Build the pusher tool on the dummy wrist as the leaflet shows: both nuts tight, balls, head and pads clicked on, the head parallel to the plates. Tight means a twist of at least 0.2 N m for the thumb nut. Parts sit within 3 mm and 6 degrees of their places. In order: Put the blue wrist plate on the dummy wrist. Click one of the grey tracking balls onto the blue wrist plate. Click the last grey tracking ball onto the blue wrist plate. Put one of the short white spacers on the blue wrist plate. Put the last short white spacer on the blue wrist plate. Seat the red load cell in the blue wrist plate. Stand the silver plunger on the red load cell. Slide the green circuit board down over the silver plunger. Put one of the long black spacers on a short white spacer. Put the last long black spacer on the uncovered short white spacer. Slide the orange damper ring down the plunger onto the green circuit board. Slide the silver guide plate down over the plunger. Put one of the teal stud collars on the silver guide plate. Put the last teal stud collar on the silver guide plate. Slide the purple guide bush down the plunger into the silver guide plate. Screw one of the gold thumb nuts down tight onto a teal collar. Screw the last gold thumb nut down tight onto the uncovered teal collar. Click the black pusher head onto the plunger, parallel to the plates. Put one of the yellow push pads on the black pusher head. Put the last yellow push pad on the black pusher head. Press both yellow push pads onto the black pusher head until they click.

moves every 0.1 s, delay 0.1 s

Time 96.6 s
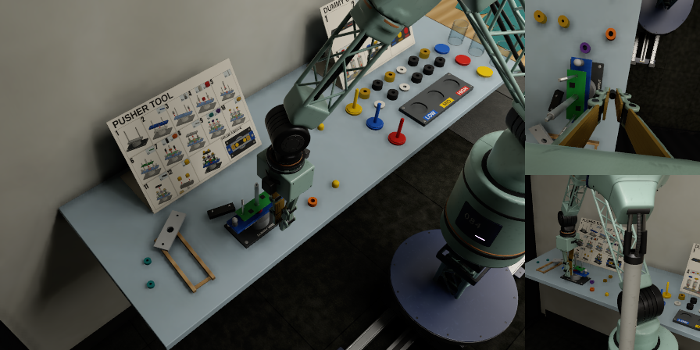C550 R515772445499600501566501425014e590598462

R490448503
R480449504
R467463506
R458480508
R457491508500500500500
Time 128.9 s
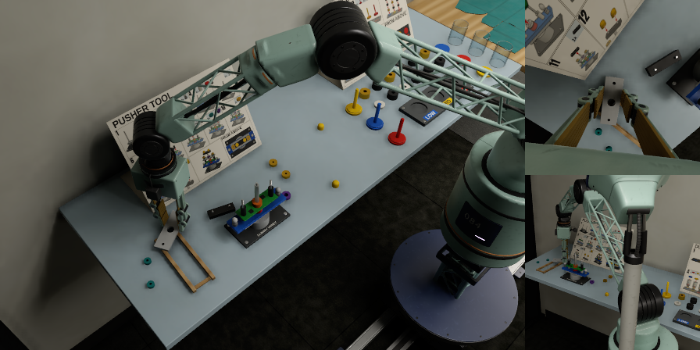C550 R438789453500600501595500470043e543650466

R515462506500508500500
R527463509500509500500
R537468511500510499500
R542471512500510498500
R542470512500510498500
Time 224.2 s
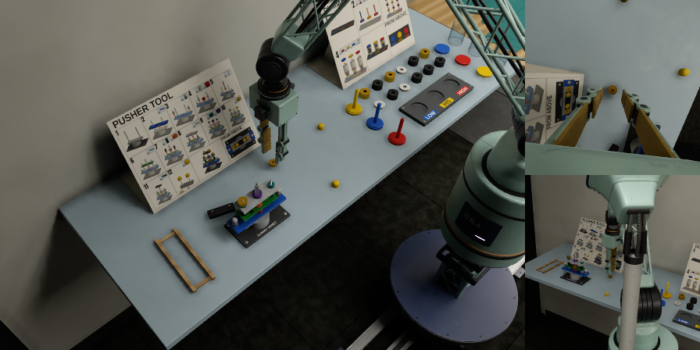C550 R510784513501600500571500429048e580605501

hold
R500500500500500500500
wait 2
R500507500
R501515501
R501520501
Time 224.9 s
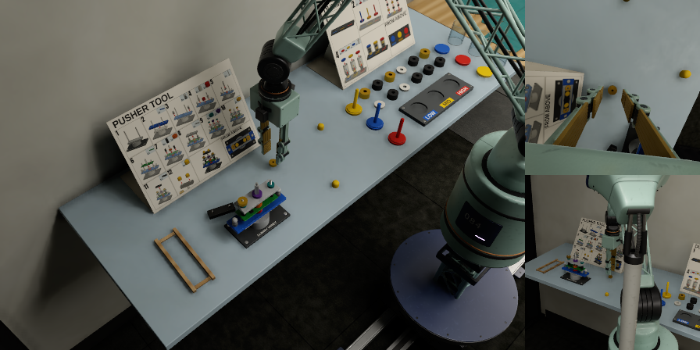C550 R510786512500600500572500430048e578607501

R501519500
R500515499
R501510499
R501504500
hold
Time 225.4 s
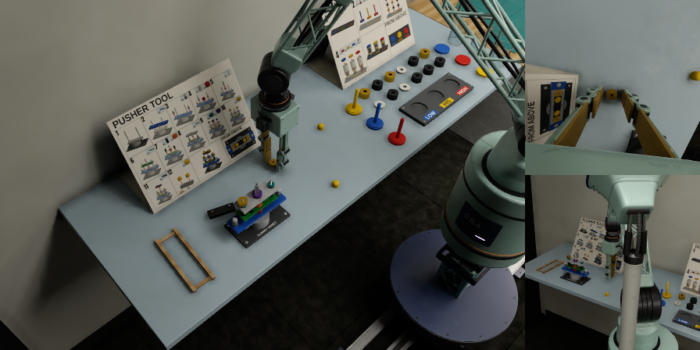C550 R511794512500600500572500430048e574610502

R500500500
hold
R500500500500500500460
R500500500500500500460
R500500500500500500460
R500500500500500500461
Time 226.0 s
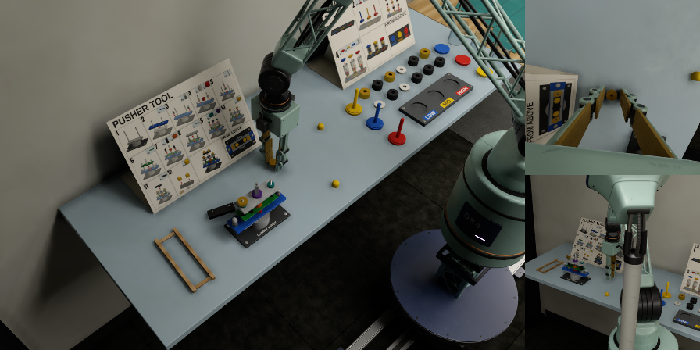C550 R510794512500600500572500430026e574610502

hold
hold
hold
hold
R500492500500496500500
R501482500500491500500
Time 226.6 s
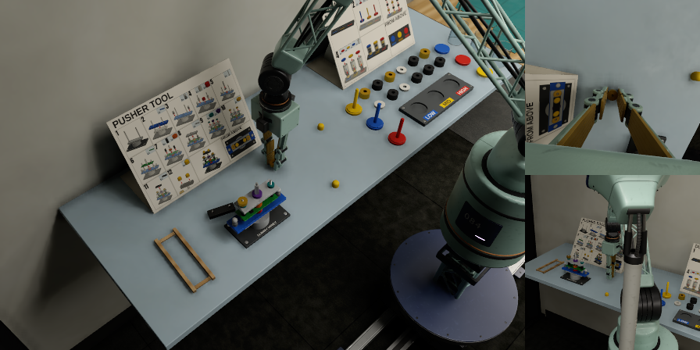C550 R510793512500600500573500432025e575610502

R501471497500480500500
R500465494500469499500
R498461489500463499500
R496462484500462499500
R497467477500463499500
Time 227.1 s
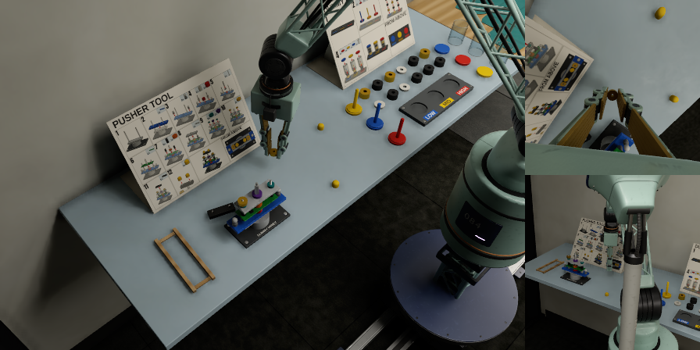C550 R510774508499600501598501481025e586600497

R498472472500463499500
R498478469500463500500
R497482467499463499500
R496485465499463499500
R496485464499463499500
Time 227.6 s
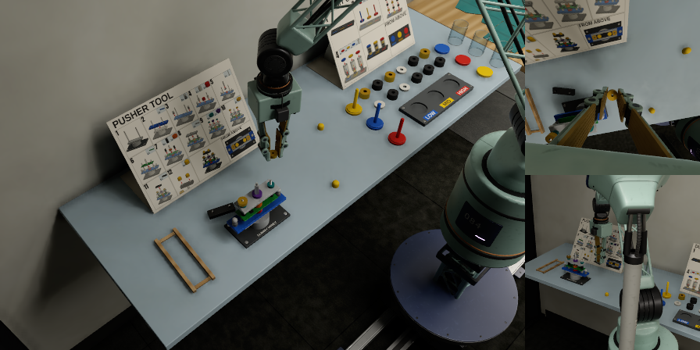C550 R508762491500600501587500549025e592595487

R498483463499463500500
R498482464499463500500
R498483465498465500500
R498485468498469499500
R499490475499474499500
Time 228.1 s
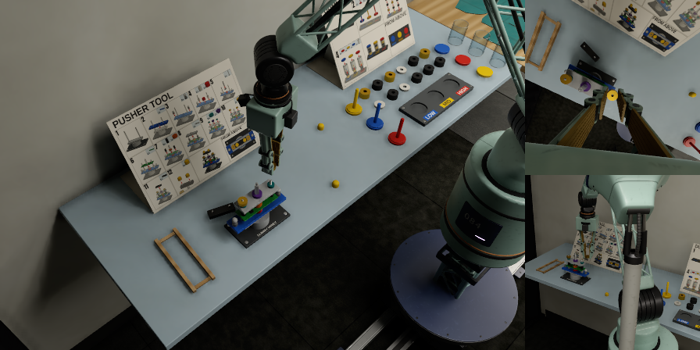C550 R507753472499600501537499593025e597592478

R499497481499480500500
R499503489499487500500
R500505495499492500500
R500504499499496500500
hold
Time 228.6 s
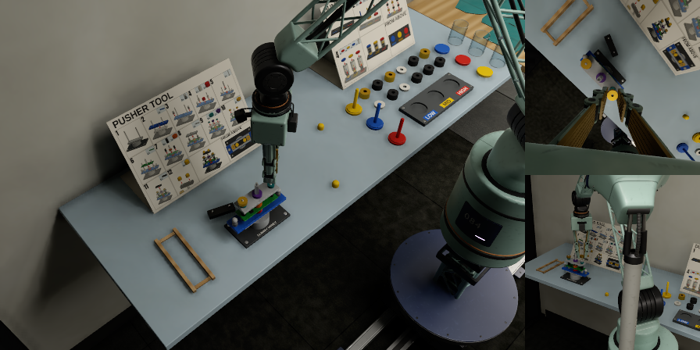C550 R507754467500600501514500599025e596592475

hold
hold
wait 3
R499503500
R499506500
R500508500
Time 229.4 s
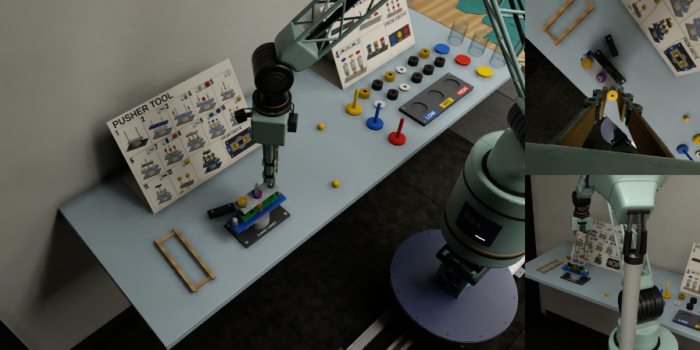C550 R507755467499600500514500599025e595593475

R501507500
R501506500
R501506500
hold
R501501500
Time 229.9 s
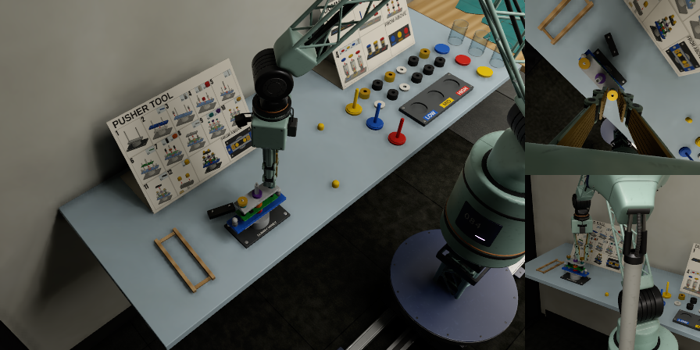C550 R507758467499600500515500599025e594594475

R501500500
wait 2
R501502500
R501504501
R501505501
R501505500
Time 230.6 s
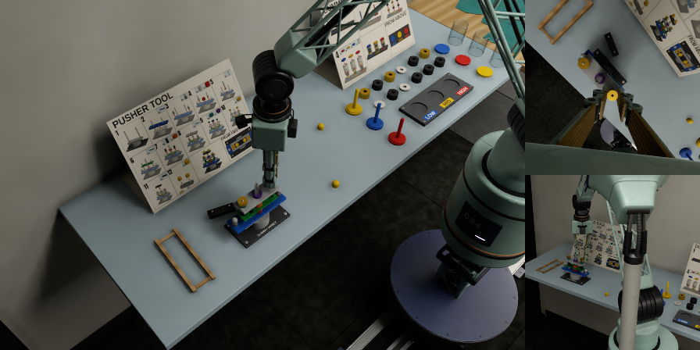C550 R507759467499600500514500599025e593594475

hold
hold
R501502501
hold
R501503501
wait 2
R501503501500508500500
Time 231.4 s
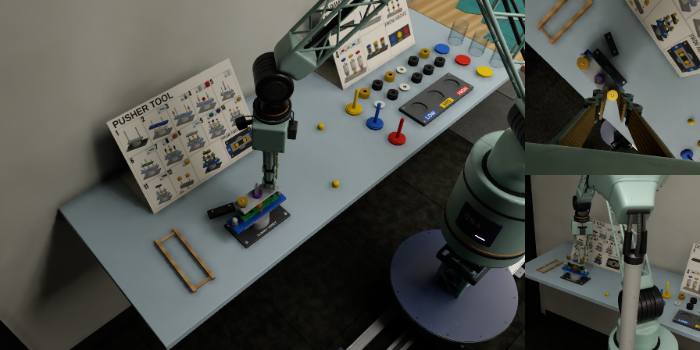C550 R507760467499600500515500599025e593595475

R501502501500518500500
R500502501500529499500
R500502501500537499500
R500502501500541500500
R500502501500541501500
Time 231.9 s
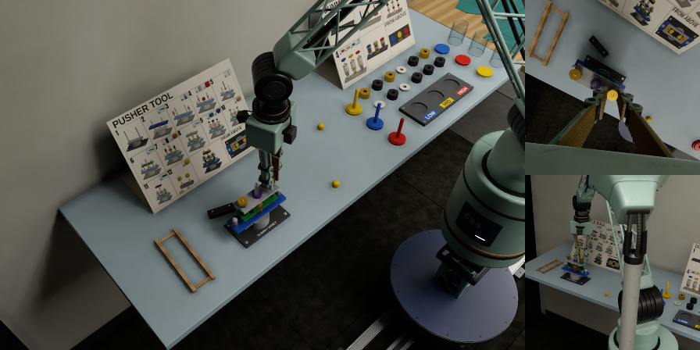C550 R507760467500600500558500581025e593595475

R500502501500541500500
R500502501500541500500
R500502500500541500500
R500502500500541500500
R499502500500542500500
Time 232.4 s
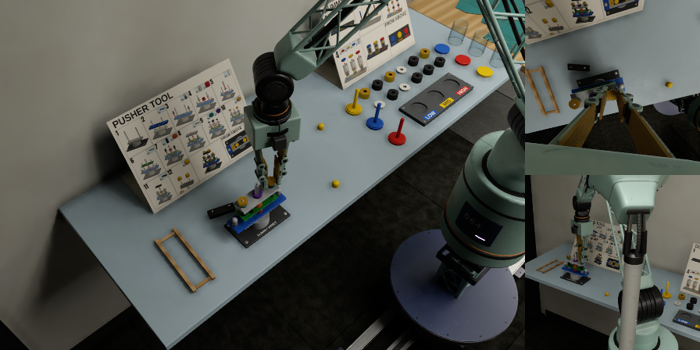C550 R507760467500600501598500518024e593595475

R499502500500542500500
R499502500500541500500
R499502500500541500500
R499501500500542500500
R499501500499541500500
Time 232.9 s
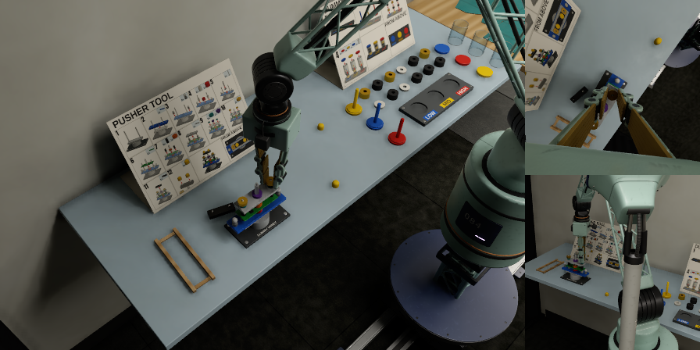C550 R507760467500600501583500444024e592595475

R499501500500541501500
R499501500500541501500
R499501500500542500500
R499501501499542500500
R499501501500541501500
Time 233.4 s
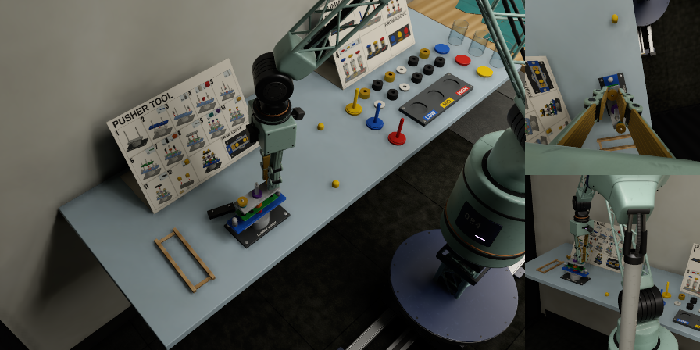C550 R507760467501600501519500402024e592595475

R499501501500541501500
R499501501500541500500
R499501501500541500500
R499501501500542500500
R499501502500542500500
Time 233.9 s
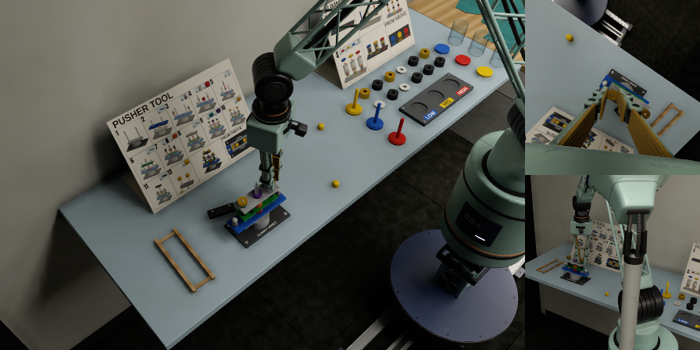C550 R507760466501600500446500416024e592595475

R499501502500541500500
R499501501500541501500
R499501501500542501500
R499501501500542500500
R499501501500541500500
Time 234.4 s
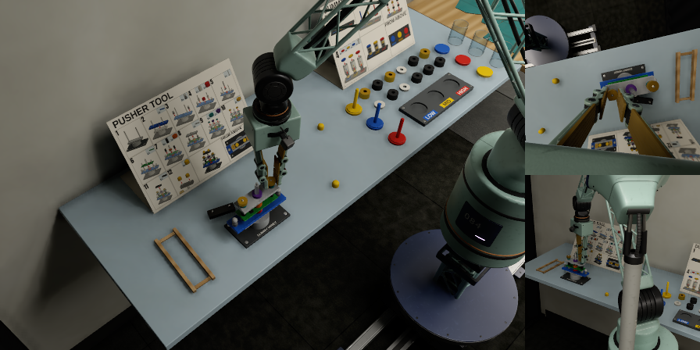C550 R507760466500600499402500478024e592595475

R500501501500541501500
R500502501500541500500
R500502501500541500500
R500502502500542500500
R500502502500542500500
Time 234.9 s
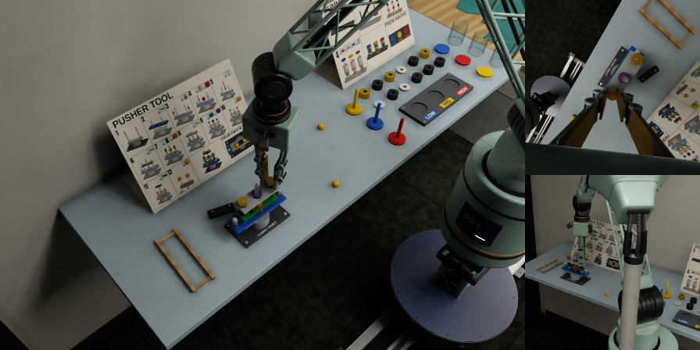C550 R507760466500600499415500552024e592595475

R500502502501541500500
R500502501501540500500
R500501501500531500500
R500501501500521500500
R500501501500511500500
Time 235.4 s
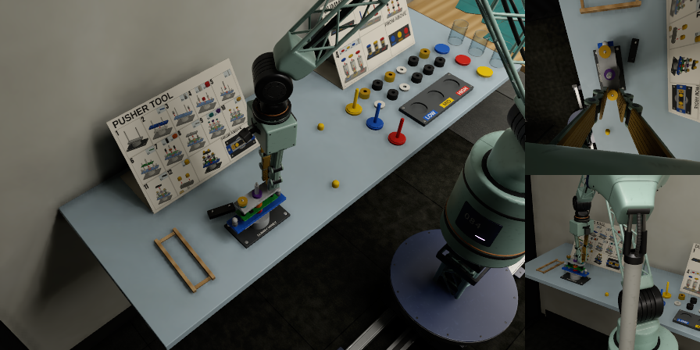C550 R507760467499600499466500594024e592595475

hold
hold
R500501501500500500514
R500501501501500500511
hold
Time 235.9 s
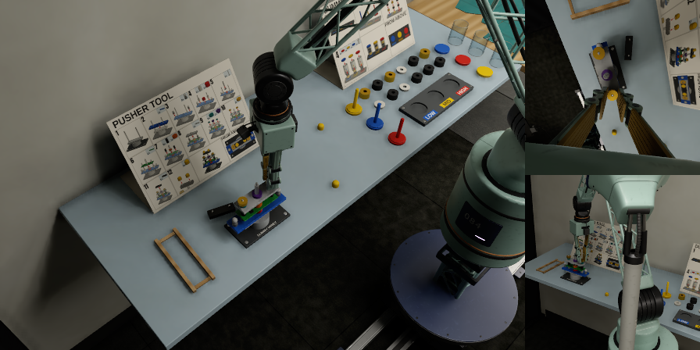C550 R507760467499600499472500596025e593595475

hold
R500499500500499500500
R500499500500492500500
R501499500500483500500
R501500500500472500507
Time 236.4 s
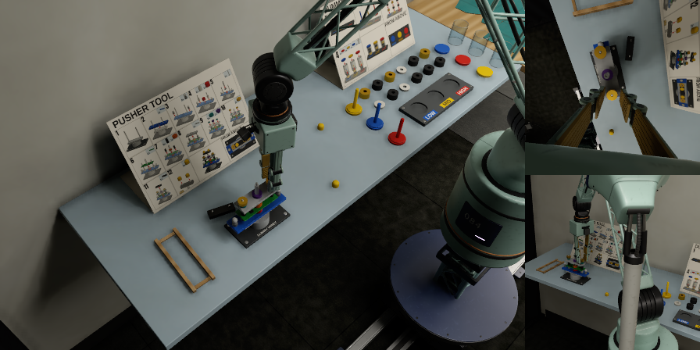C550 R507760467499600500460500591036e593595475

R500500500500465500500
R500500500500461500500
R500500500500460500500
R500501500500461499500
R500500500500461499500
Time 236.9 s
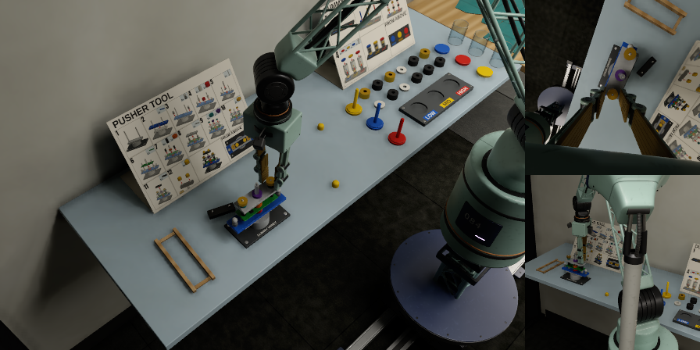C550 R507761467500600500410500543036e592595475

R500500500500460500500
R500500500500460500500
R499500500500461500500
R499500500500461500500
R501499501500461500500
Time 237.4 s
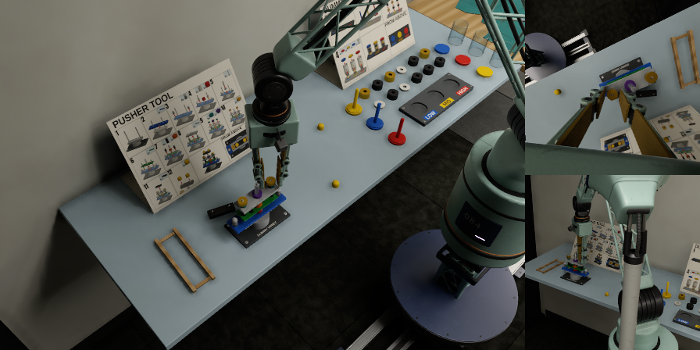C550 R507760467500600500405500469036e592595475

R500501500500461500500
R500501500500460500500
R500500499500461500500
R500500500500461500500
R500500500500460500500
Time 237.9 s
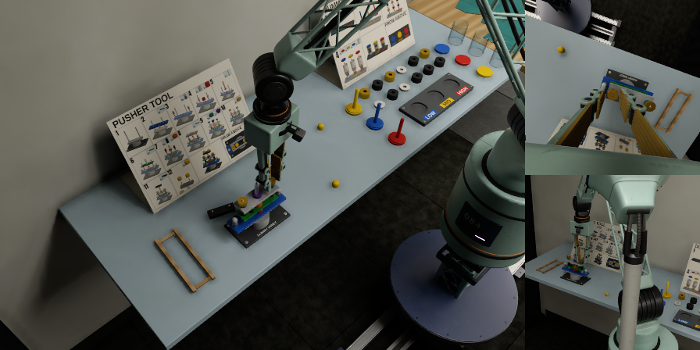C550 R507761467500600500452500412036e592595475

R500500501500461500500
R500500500500461500500
R500500500500461500500
R500500500500460500500
R500499500500460500500
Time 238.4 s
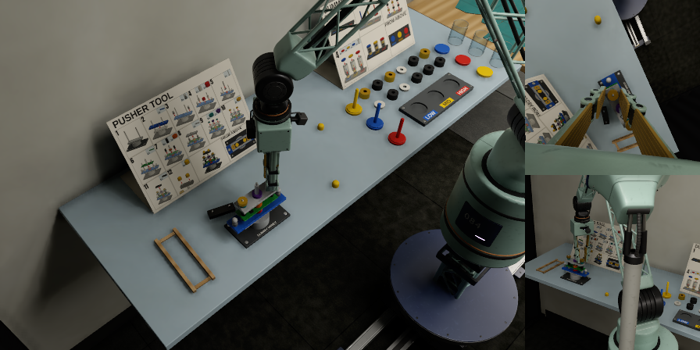C550 R507761467500600500525500403036e592595475

R500500500500461500500
R500500500500461500500
R500500500500461500500
R500500500501460500500
R500500501501460500500
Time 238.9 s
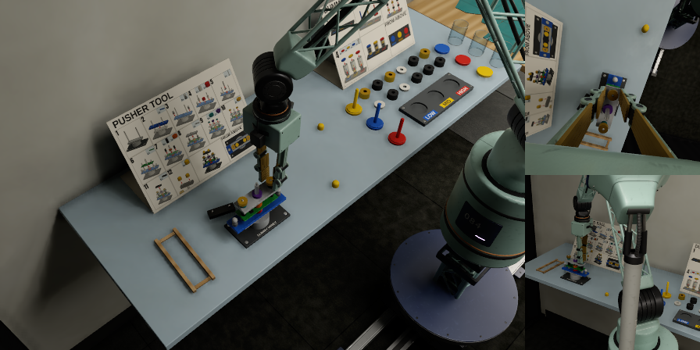C550 R507761467500600501584500446036e592595475

R501500500500461500500
R501500500500461500500
R500500500500461500500
R500500500500460500500
R500500500500461500500
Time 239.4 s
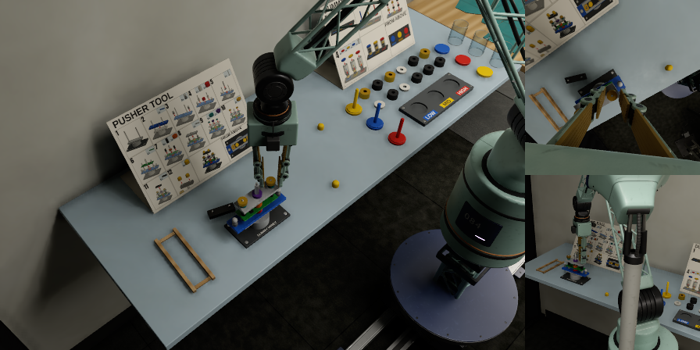C550 R507761467500600501598500519036e593595475

R500500499500461500500
R499500500500461500500
R500500500500461500500
R500500500500460500500
R500499500500464500500
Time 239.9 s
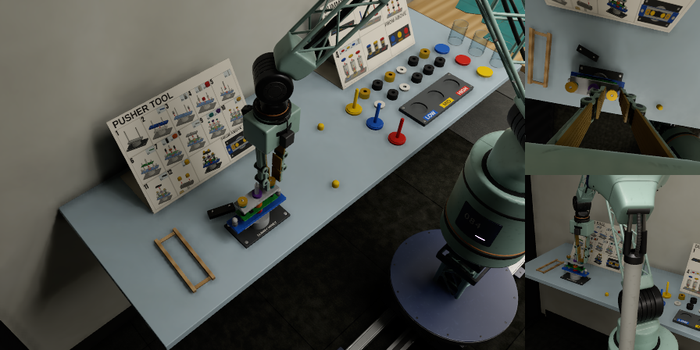C550 R507761467499600500559500581036e593595475

R500500501500473500500
R500500501500483500500
R500500500500492500500
hold
R500500500
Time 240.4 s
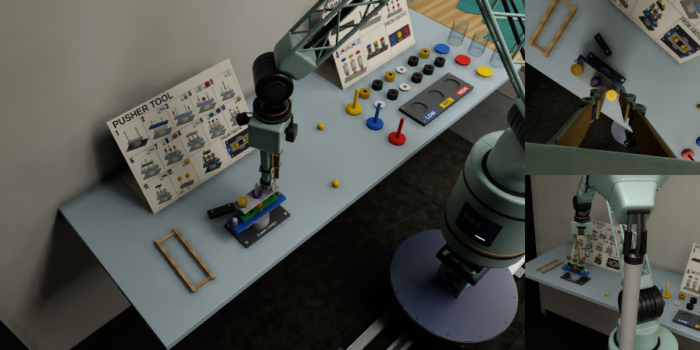C550 R507760467499600500533500594036e593595475

R500500500500501500464
hold
R500500500
hold
hold
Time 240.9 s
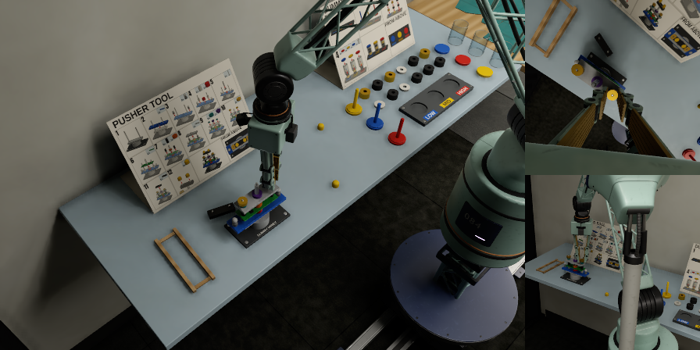C550 R507760467499600500534500594025e593595475

hold
R500500502500503500500
R500500502500511500500
R500499502500520500500
R500499502500530500500
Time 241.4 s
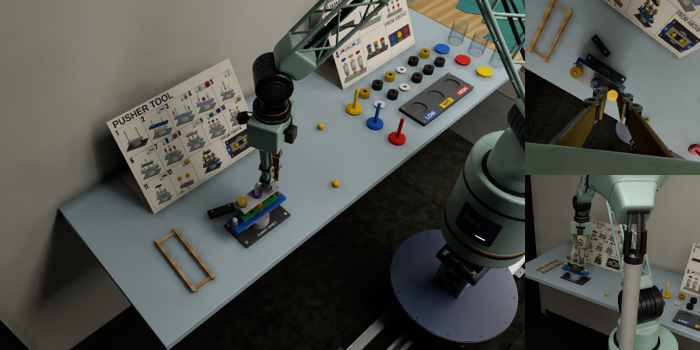C550 R507760467499600500548500588024e593595475

R500499501500538500500
R500499501500540500500
R499499502500540500500
R500500502500540500500
R500500501500540500500
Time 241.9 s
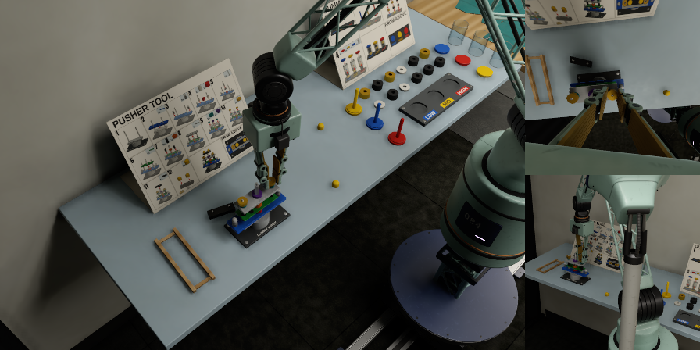C550 R507760467500600500592500540024e592595475

R500500501500540500500
R500500501500540500500
R500500501500540500500
R500500501500540500500
R500500501500540500500
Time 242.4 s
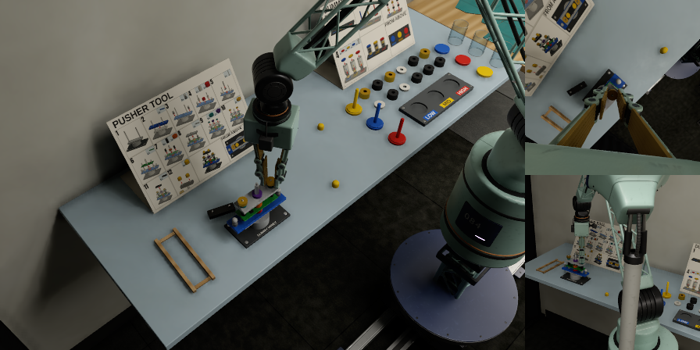C550 R507761467500600501592500460024e592595475

R500500501500540500500
R500500501500541500500
R500500501500541500500
R500500501500540500500
R500500501500540500500
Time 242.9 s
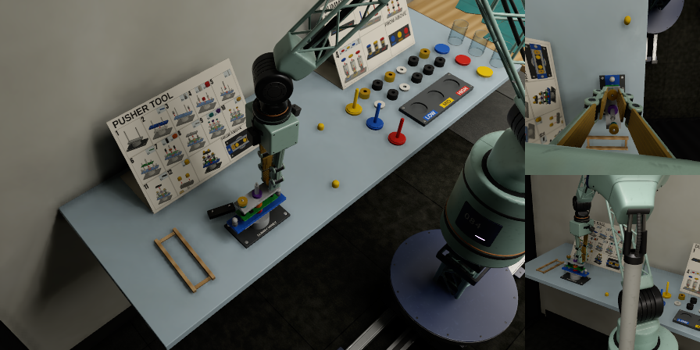C550 R507761467501600500546500411024e592595475

R500500501500540500500
R500500501500540500500
R500500501500540500500
R500500501500540500500
R500500501500540500500
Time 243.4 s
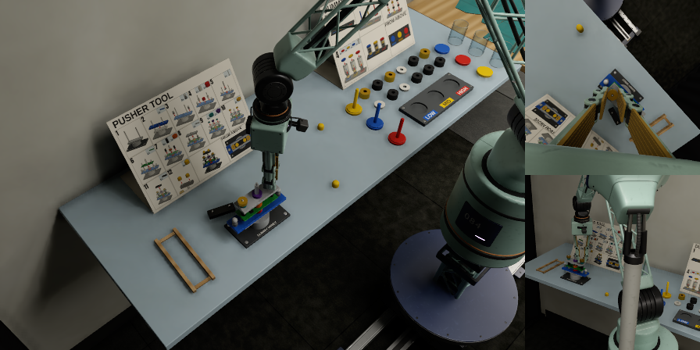C550 R507761467501600500466500406024e592595475

R500500501500541500500
R500500501500541500500
R500500501500540500500
R500500501500540500500
R500500501500540500500
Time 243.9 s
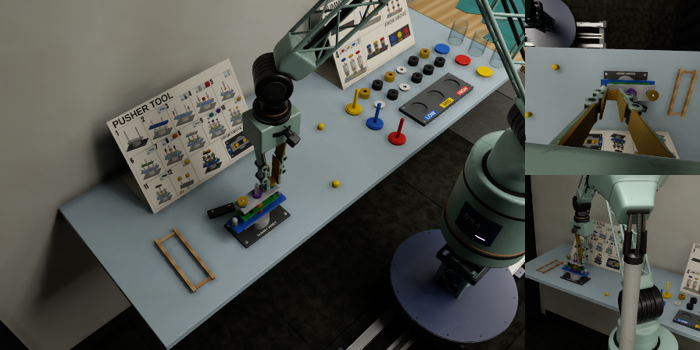C550 R507761466500600500411500455024e592595475

R501500501500540500500
R501500501500540500500
R500500501500540500500
R500500501500540500500
R500499500500540500500
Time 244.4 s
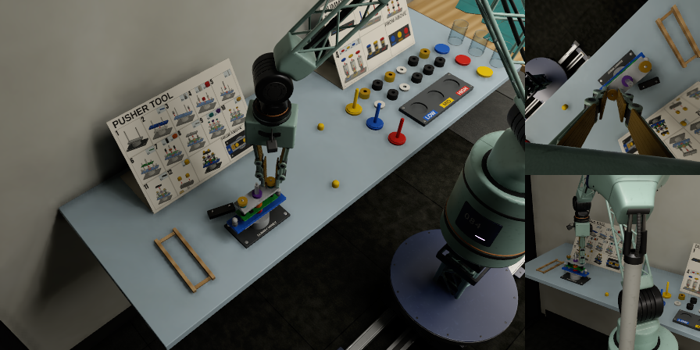C550 R507761466500600499404500528024e592595475

R500500500500540500500
R500500500500540500500
R500500501500539500500
R500499501500539500500
R500499501500534500500
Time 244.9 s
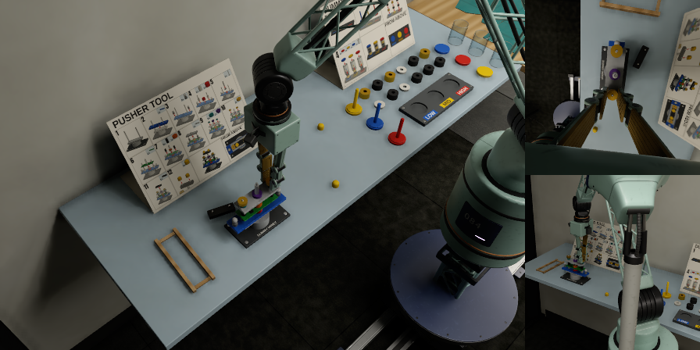C550 R507761467500600500450500586024e592595475

R500499501500524500500
R501499501500514500500
hold
R501499501500501500500
hold
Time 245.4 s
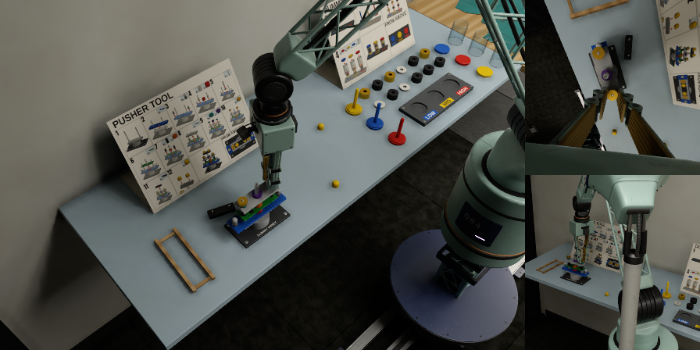C550 R507761467499600500473500596024e592595475

R500499501500499500515
R500499501500499500512
hold
hold
hold
R500500500500495500500
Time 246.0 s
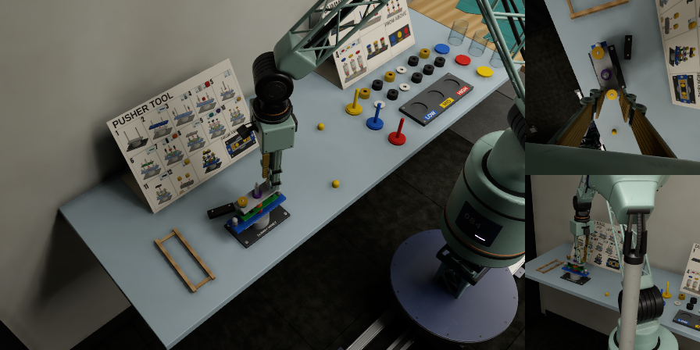C550 R507760467499600500472500596037e593595475

R500500500500487500500
R500500500500476500500
R500500500500467500500
R500500500500462500500
R500500500500460500500
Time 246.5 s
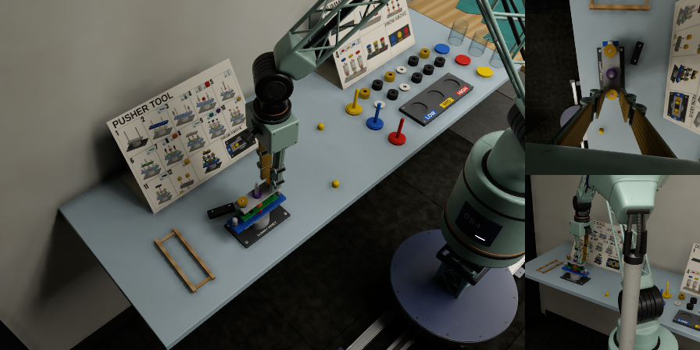C550 R507760467499600499436500577037e593595475

R500501500500460500500
R500501500500461500500
R500500500500461500500
R500499500500460500500
R500499500500460500500
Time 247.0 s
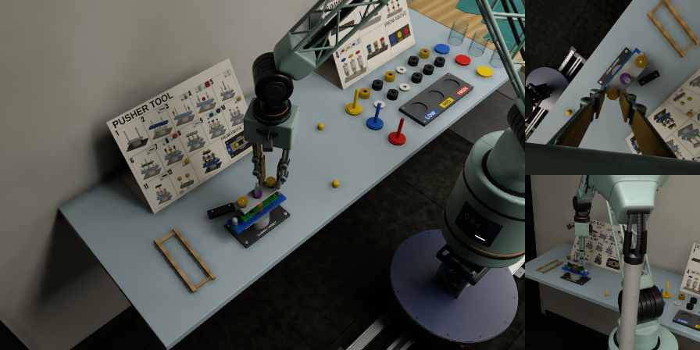C550 R507761467500600499401500512037e593595475

R500500500500461500500
R500500500500461500500
R500500500500461500500
R500500500500460500500
R500500500500460500500
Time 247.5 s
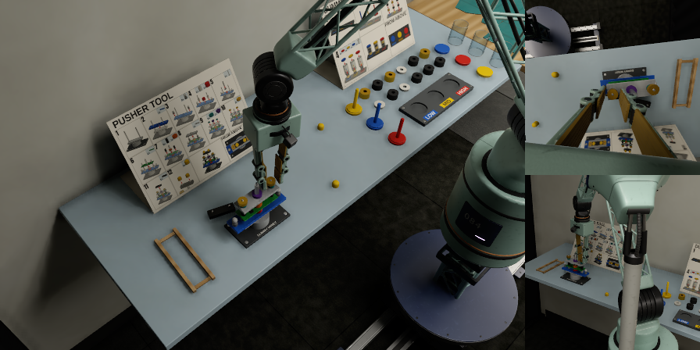C550 R507760467500600499419500441037e593595475

R500500500500461500500
R500500500500461500500
R500500500500461500500
R500500500501460500500
R500500500501460500500
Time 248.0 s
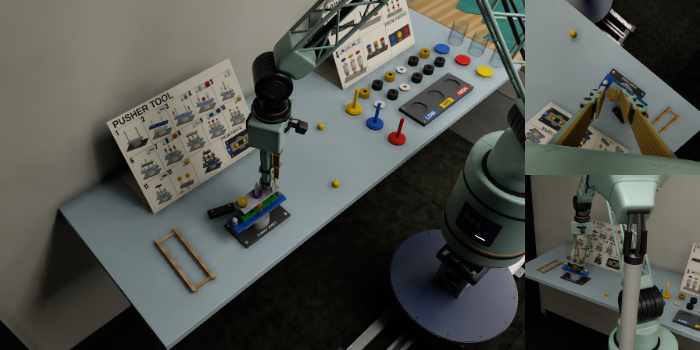C550 R507760467501600500481500402037e592595475

R500500499500461500500
R500500500500461500500
R500500500500461500500
R500501500500461500500
R500501500500461500500
